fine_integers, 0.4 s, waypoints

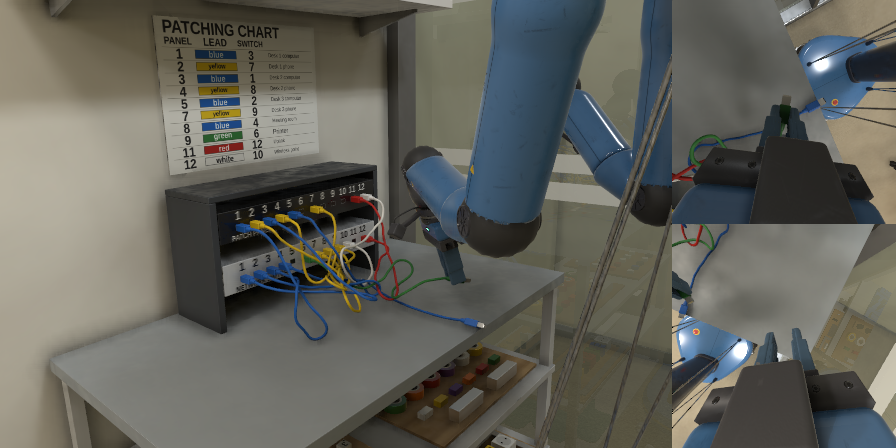R 386 -341 220, 39 8 -92, 57 -81 17, 24. L 381 -107 84, -17 -23 -96, -80 60 0, 14. Base. Camera -140 761 437, 67 -70 -24, -73 -69 -4
38603,-34149,21967,28703,9614,6210,2370,38138,-10737,8421,12815,-25731,1937,1371,0,0,0

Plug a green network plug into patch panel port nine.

38642,-34140,21956,28701,9613,6200,2370,41567,-9826,14613,19095,-21729,3047,0,24,-3,3
